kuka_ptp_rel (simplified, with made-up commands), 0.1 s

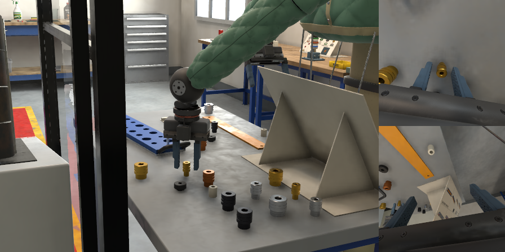R joints 15 37 -59 142 35 -77 -2, 377 26 181, 12 56 -82, -98 21 0, 110. L joints 85 38 -126 89 -94 50 -73, 777 258 32, 0 0 -100, -79 61 0, 40. Torso joints 896. Base. Camera 1263 1331 462, -40 -88 -27, -91 41 1

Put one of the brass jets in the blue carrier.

R: PTP_REL {A1 -0.01, A2 0.07, A3 0.03, A4 0.01, A5 0.05, A6 0.04, A7 -0.02}
L: PTP_REL {A1 -0.06, A2 -0.02, A3 0.01, A4 -0.06, A5 0.00, A6 -0.02, A7 -0.02}
